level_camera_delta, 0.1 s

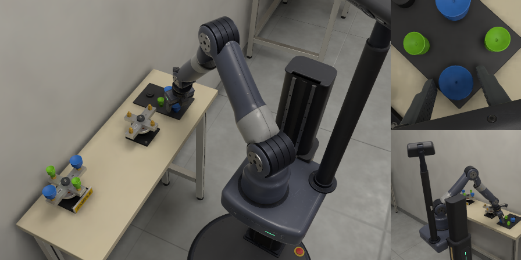R -79 1172 1189, -18 94 28, 84 0 54, 57. Base. Camera 2062, 0 74 67, 100 0 0

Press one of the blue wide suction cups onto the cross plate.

R500503501500500500500 B500500500
